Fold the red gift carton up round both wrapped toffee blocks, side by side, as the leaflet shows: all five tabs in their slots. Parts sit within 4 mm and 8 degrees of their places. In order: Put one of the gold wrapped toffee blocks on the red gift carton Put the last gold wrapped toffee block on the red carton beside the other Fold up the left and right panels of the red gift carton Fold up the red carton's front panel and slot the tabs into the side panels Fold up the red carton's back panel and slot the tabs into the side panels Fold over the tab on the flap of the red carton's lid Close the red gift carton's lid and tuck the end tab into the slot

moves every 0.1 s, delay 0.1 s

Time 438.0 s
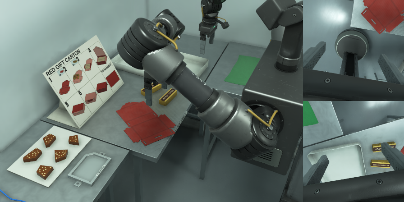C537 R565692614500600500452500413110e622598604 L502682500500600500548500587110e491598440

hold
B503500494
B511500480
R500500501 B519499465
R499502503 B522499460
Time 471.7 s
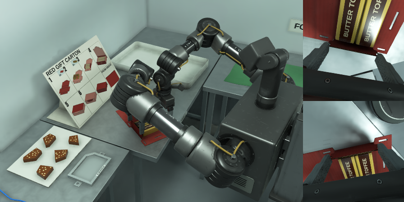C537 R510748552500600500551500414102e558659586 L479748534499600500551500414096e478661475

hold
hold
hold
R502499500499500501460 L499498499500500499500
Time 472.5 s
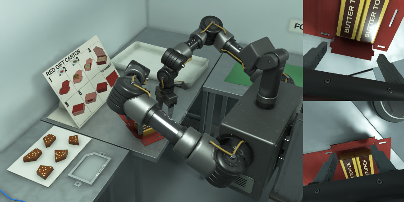C537 R514745555493600499557504418056e564657592 L477745532505600504553501415093e472661467

R504499501514468506500 L504498486509485496500
R503499500515467505500 L507500486508483497500
R504499502515467505500 L509501488508482498500e486507468
R504500503515467505500 L509501489508483499500
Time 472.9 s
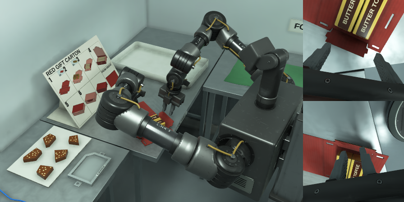C537 R515744555481597513587523456026e564651588 L479745526508598519571508430090e465664452

R504500501515467505500 L509501489508483499500
R503499500515468505500 L508502488508483498500
R502499499515468505500e501494497 L508502488509483498500
R502501499514468505500 L508502488509483498500
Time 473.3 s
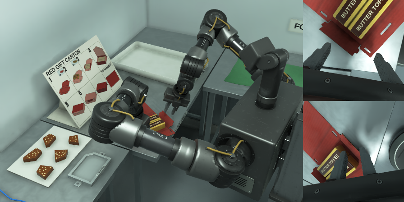C537 R517744555465591521594534508026e564649587 L482745521503595532587514452090e461668441

R502507499512472504500 L509501488508482498500
R501512499509479504500 L508503489507483499500
R500515499505488502500 L507511492506487500500
R498514499 L506517495505491502500
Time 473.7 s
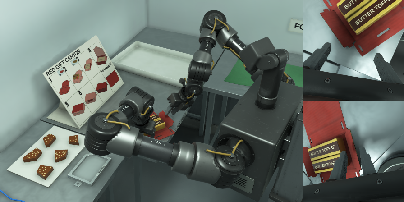C537 R517747555453586521582535545026e563652588 L485746517496591542595516475090e459670436

R494508497502500498500 L504517498503495502500e499509507
R491501494503501496500 L502513500501499502500e500505507
R490496493505500492500 L501506500
R490494493507500488500
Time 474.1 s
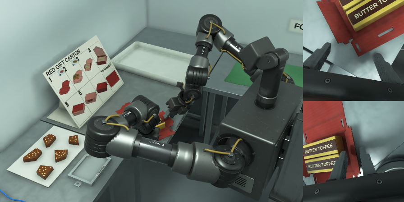C537 R515750553456587523582529549026e558654583 L487753516489588546597520484090e459674438

R491494494508500486500e485487467 L500500499
R493496495508500487503e486486465
R496497497506500491500e490491474
R499498499503501495474e495496486
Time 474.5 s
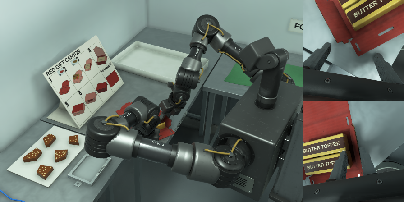C537 R511748551473590533585507551026e552649570 L487753515489588546597520484090e459675438

R500499501501500497500
hold
R499501500500500500500
hold
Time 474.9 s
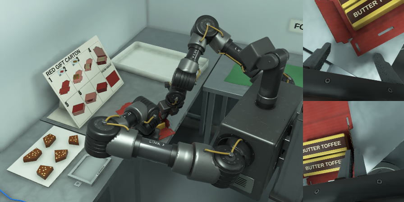C537 R511748551476591534586503551001e552649569 L487753516489588546597520484090e459675438

hold
hold
hold
R500499501498500499500
R499498502496500498500
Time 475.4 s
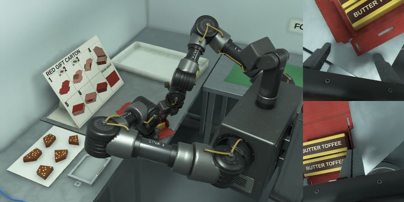C537 R511748551476591534586503551001e552649570 L487753515489588546597520484090e459675438

R499497503493500496500
R499496503492500495500 L501500501
R498496503492500495500 L501500504
R498497503493500496500 L501500506
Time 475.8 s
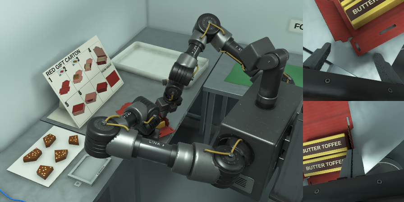C537 R510746552481594527586503551001e555649575 L487753516489588546597520484090e459675438

R499498502495500497500 L503499510500499502500
L505498513499499505500
L507496514500500507500
L509496513501500508500
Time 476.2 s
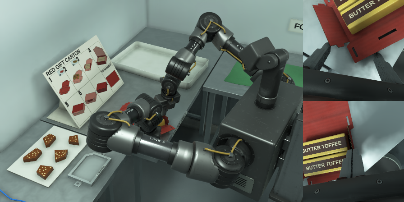C537 R510746553485597520586503551001e557649578 L489752520485588545596524485090e461672447

R501501499502500501500 L509498511
R501502497504500503500 L508498510500500500500
R501503495505500504500 L504498509500500495500
R501503494506500504500 L503499508499500492500
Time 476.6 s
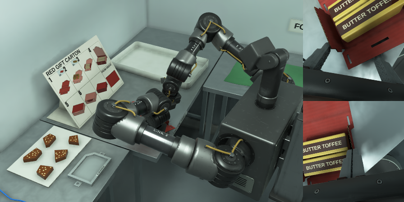C537 R510746553482595525586503551001e555649575 L492752524481587545595529484090e463671453

R501503494506500504500 L502499507499500491500
R501503495505499504500 L501499506499500490500
R501502497503499503500 L501498506499500490500
R501501498502499501500 L500498504499500491500
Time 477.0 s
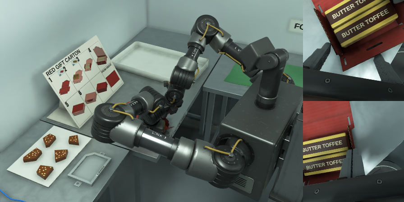C537 R511748552477591534586503551001e552649570 L493751527493590543598515484090e462673450

R501501498 L500498503500500492500
L499498503500500494500
R500502498
L500499501500500499500
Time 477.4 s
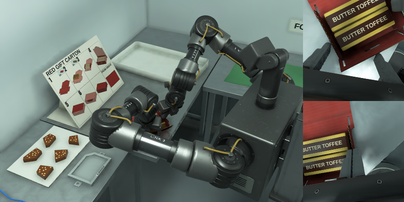C537 R511748551477591535586503551001e551649569 L492751528502591542599505484091e461675448

hold
hold
L499500501500500499500
L498500501500500498500
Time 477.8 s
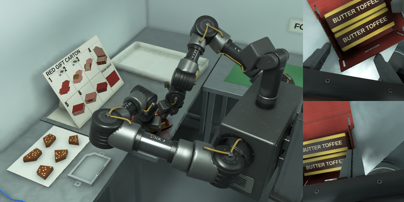C537 R511748551477591535586503551001e551649569 L492751528503591542599504484091e461675448

L497499503500500497497
L496499504500500497490
L496499505500500497490
L497499506
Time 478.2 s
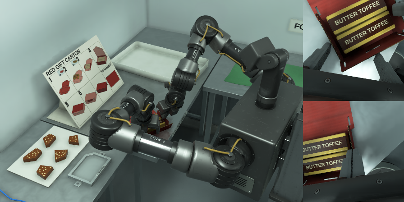C537 R511748551477591535586503551001e551649569 L491750530507591541599500484091e460676447

L497499506500500498514
R500502499500499501500 L497500505
L497500505500500499508
L498501504500500500500
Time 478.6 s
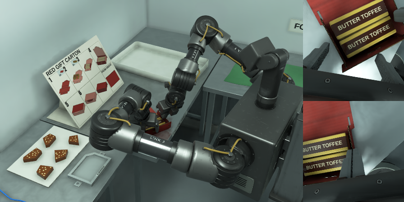C537 R511748551476591535586503551001e551649569 L490750532509591541599498484105e460677448

L498500503
L497500503
hold
hold
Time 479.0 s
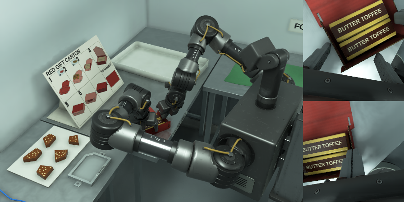C537 R511748551476591535586503551001e552649569 L490750533509591541598498483091e460677449

hold
L497498496500499502500e500495497
L496495490e499490490
L495487488
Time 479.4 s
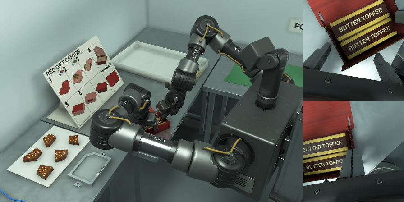C537 R511748551476591535586504551001e551649569 L489749531507591541599499483090e460675447

L494481489501500501460
L493486495501504500460
L491495501500508500460
L488499506500513499460
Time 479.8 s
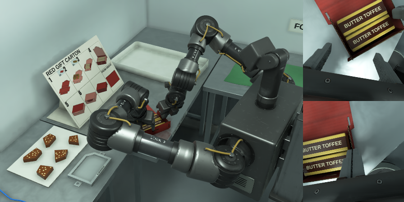C537 R511748551476591535586503551001e551649569 L486744529509591541597500478073e460672442

L486500508501517499460
L484500509502518499460
L483499508502519499460
L483499508502519499470
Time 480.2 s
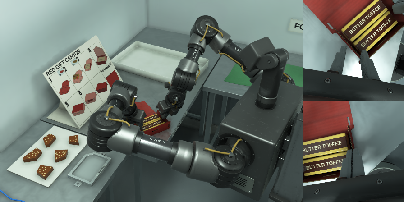C537 R511748551476591535586503551001e551649569 L479744532522589539588499453016e460674443

L484499508502518499500
L483499508502519499500
L483499508502519499500
R501500499502500501500e498496491 L483501509501519499500
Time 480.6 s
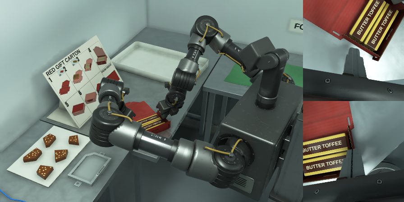C537 R511748551476591535586503551001e551649569 L472743536534588534571499430000e462673450

R501499498504500502500e497491483 L482503512501518499500
R502498497507499504500e495488473 L481509518502515499500
R502497496509499505500 L479515525502513499500
R502497496510500506500 L481521532502507499500
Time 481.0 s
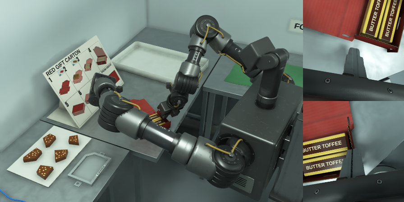C537 R511747550471586543586503551001e549645560 L463747543543586526553499415000e470674470

R502497496509500506500 L485524535501502499500e530532554
R502498497507499504500 L489522529501500499500
R501499498504499502500 L493515521
R501500499502500501500 L501509514
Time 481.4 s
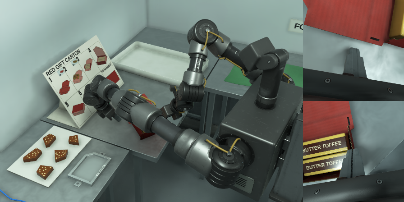C537 R512746549466579551585503552001e547645551 L458755555546585527551500414000e481687488

R500500499 L509505510
L512501508
L511500507
R499502501497500498500 L507499503
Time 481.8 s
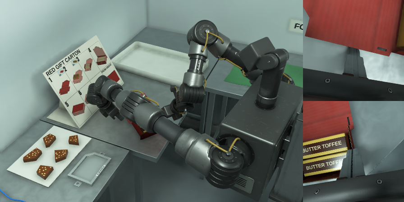C537 R512746549466579551586503551001e547645550 L462756559545585527551500414000e483688490

R499503502493500496500 L503498499
R498504503491499495500 L501496497
R498504503491499495500 L503496496
R498505503491500495500 L505495494
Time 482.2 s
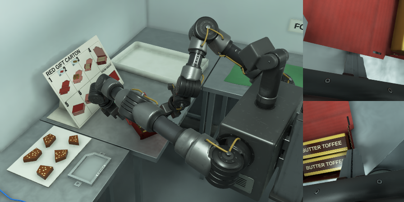C537 R511747550472587541586503551001e550645561 L464755558545585527551500414000e482685488

R498505503492500495500 L506493492
R499504501 L506493491
R499503500 L506493490
R499503500 L507494489
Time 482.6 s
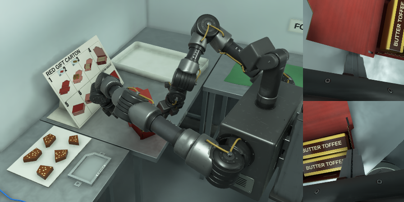C537 R511748551476591535586503551001e552647567 L466752554545585527551500414000e477680482

L508495488
L508497489
L507497489
L506498490
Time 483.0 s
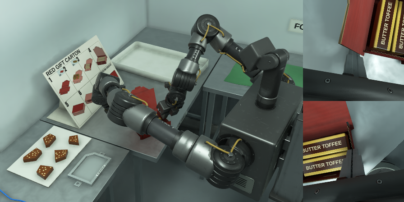C537 R511748551476591535586503551001e552647567 L469750550545585527551500414000e472677475

L505498491e493501489
L504499493
L504500494
L504500494
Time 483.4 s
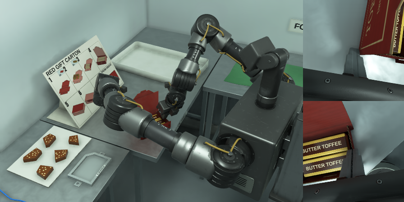C537 R511748551476591535586503552001e552647567 L470749547545585527551501414000e470678471

L504500495
hold
hold
hold
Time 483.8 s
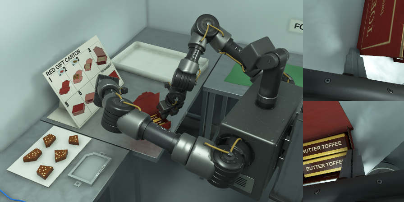C537 R511748551476591535585503552001e552647567 L471749545545585527552501414000e468678468

R500502500500500500521 L499498501
R500501499 L495495501500499499500
L488492497
R499498500500500501500 L484489491501500498540
R500488500499500502500e509489502 L490476487502500497500
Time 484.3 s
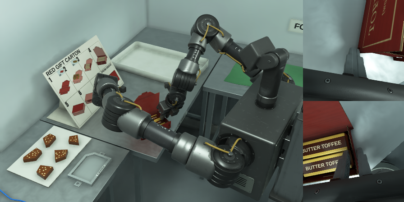C537 R511748551476591535585503552022e552647567 L469748545545585528552500415000e469677469

R501478500496500504478e517482509 L500462486502500496500
R501471499492499508500 L508453492502500496500
R501470498487499510500 L513454503503500496500
R499473498485498511500 L522464514502500496500
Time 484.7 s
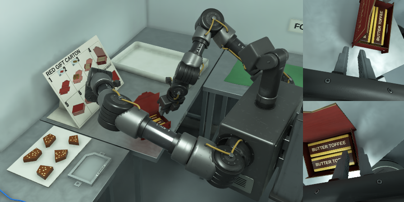C537 R511738550467591527584515553005e562639576 L468731540550581531552500415035e468667462

R498476498485498511500 L531474520502500496500
R496475497485498511500 L529483518502500497500
R494474496484497510500 L522489512502500497460
R488472497483496509500 L512494507
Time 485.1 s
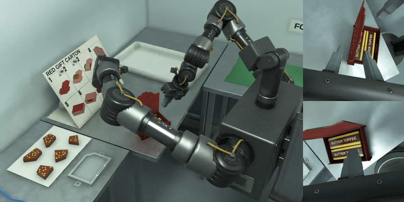C537 R510727549452588505578539549000e577640592 L479720547553578533552501415040e469666464

R482472500483495507500e529515531 L504498503
R473471502483493505500e521516524
R466471504484492504500
R461477511487493503500
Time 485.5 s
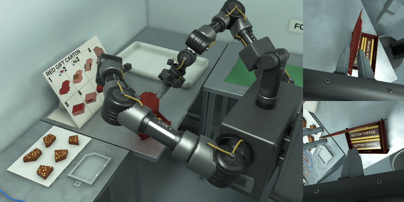C537 R501715549445581480569558543000e586647602 L482719549555577534552500415003e469666464

R461486518490494502500
R472500518494497501500
R484510512
R494510505
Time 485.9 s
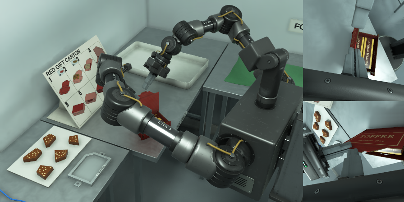C537 R487711556445577466565564540000e582654604 L481719549555577534553500415001e469666464

hold
R500500500
hold
hold
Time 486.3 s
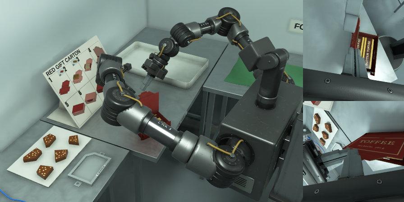C537 R486713557445576466565564540000e582655605 L481719549555577534553500415001e469666464

R502500497
R504500494
R504500493
R503501494
R504501493
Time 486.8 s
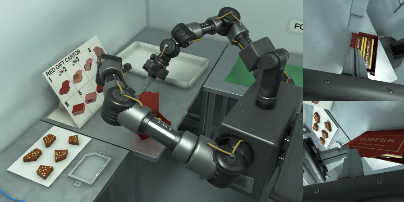C537 R487713555445576467565564540000e582654605 L481719549555577534553500415001e469666464

R505502491
R506501489e501495498
R507501488
R505503491
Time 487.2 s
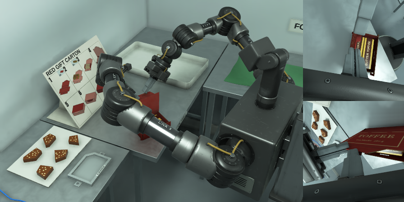C537 R489713551445576467565564540000e583653604 L481719548555577534552500415001e469666464

R502506496
R500507500
R499508502
R497506504
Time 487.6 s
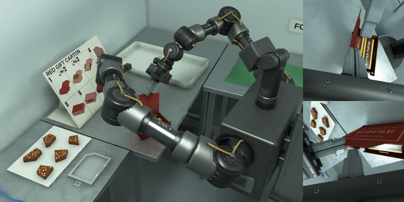C537 R490715550445576466565565540000e582654605 L481719548555577534552500415001e469666464

R496503505
hold
hold
hold
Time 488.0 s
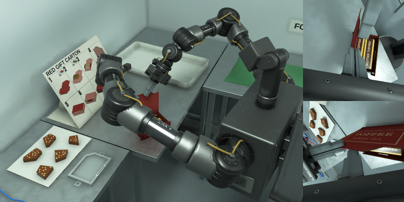C537 R489717551445576466565565540000e582655605 L481719549554577535553501415001e469666464

L500500500500500500500
hold
R500500502
hold
L501500499500500500521
R502498500
R506496498
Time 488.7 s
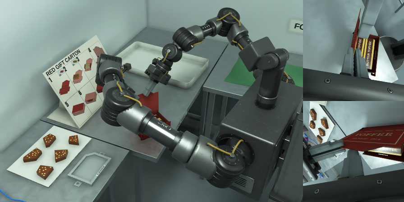C537 R490716551445576466565564540000e582655605 L481719549554577535553501415018e469666464

R509489500
R510483506500499500500
R503486518 L506495501499501500500
R492494530 L514490503
